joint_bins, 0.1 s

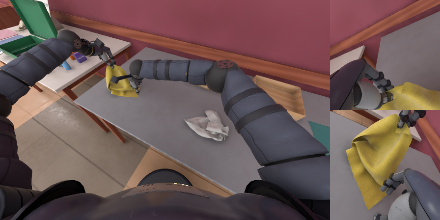R joints 89 -6 -102 64 65 -53 53, 604 174 61, 1 0 -100, 87 50 1, 44, tips 15 17 124, 23 76 125, 6 77 125, -10 40 66, -22 39 60. L joints 83 51 -77 76 78 -52 20, 702 301 159, 11 -15 -98, -98 15 -14, 0, tips 15 -37 126, 24 -50 125, 8 -52 127, -10 -43 56, -22 -42 51. Torso joints 622. Base. Head 0 54. Camera 123 0 524, 58 0 -81, 0 -100 0

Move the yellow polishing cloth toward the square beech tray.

127 127 128 126 129 129 126 116 128 129 128 128 128 128 128 128 128 128 128 128 128 128 128 128 128 128 128 128 128 128 0 128 128 128 128 128 128 128 128 128 128 128 128 128 128 128 128 128 128 128 128 128
